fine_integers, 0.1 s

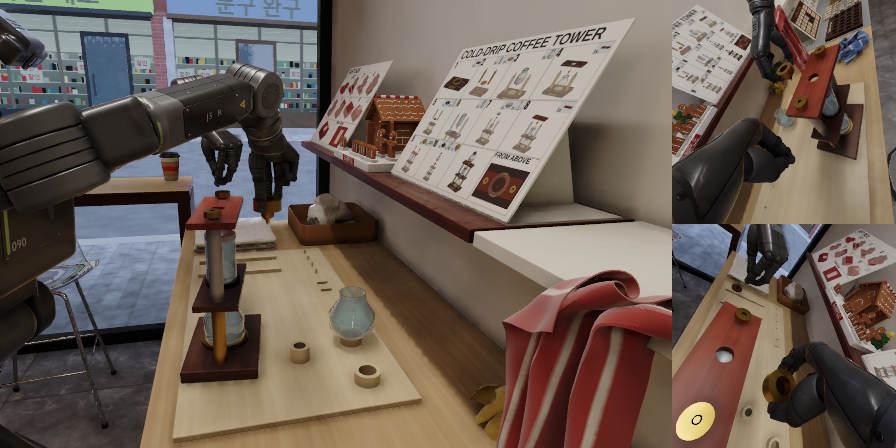R 511 37 1095, 1 0 -100, 15 99 0, 44, tips 15 15 124, 24 75 125, 7 74 126, -10 42 56, -22 42 51. L 368 244 1093, 0 0 -100, -82 57 0, 0, tips 15 -51 121, 22 -48 124, 5 -49 124, -10 -43 57, -21 -41 52. Base. Camera 642 -770 1281, 0 96 -27, 100 1 2
51137,3736,109461,2298,31279,-32,4415,1529,1542,12444,2386,7468,12533,662,7446,12566,-1001,4213,5623,-2181,4166,5092,36808,24429,109288,14506,-27858,43,0,1460,-5056,12140,2243,-4754,12443,538,-4887,12421,-1024,-4292,5676,-2136,-4116,5168,0,0,0

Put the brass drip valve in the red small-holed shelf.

46493,4285,113767,6245,30831,-69,2939,1633,3350,12141,2281,6558,12446,556,6509,12335,-1013,4233,5610,-2144,4168,5078,36721,24405,109357,14515,-27869,39,0,1971,-7557,10639,1908,-3350,11742,446,-3383,11523,-1038,-4318,5643,-2131,-4125,5182,-1,4,-2
